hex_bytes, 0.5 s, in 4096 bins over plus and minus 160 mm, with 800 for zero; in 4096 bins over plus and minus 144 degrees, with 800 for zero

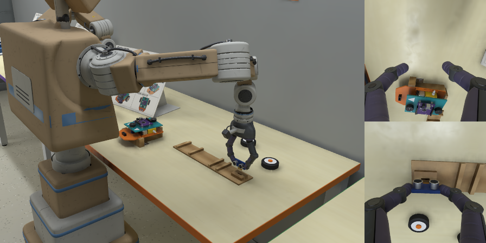R 194 552 1001, 2 100 2, -63 0 77, 39, tips 0 -27 145, 0 28 146. L -287 507 1432, 10 99 -9, 66 0 75, 54, tips 0 36 146, 0 -35 146. Base. Camera 613, 0 38 92, 100 -1 0

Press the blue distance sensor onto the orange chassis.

7FC81C7EB802800800CF080080080080080080081F80380380080080090F8008008008008008007F2B587FD
